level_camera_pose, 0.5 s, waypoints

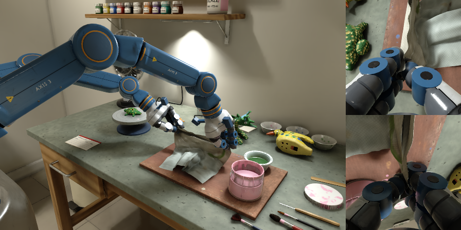R 163 396 739, 40 91 6, 60 -31 74, 0, tips 0 -4 115, 18 9 120, -18 7 119. L 4 396 868, 75 63 -21, -49 31 -81, 0, tips 0 4 116, 17 -8 120, -17 -8 120. Camera 491, 0 37 93, 100 1 0
R541599435540591506560469574000t500500500i500500500m500500500 L501599467575563479451531419000t500500500i500500500m500500500

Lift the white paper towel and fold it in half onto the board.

R547607442547587514557458571000t500507495i497493497m502495498 L507607474578563493459542419000t500493495i498506497m502506497
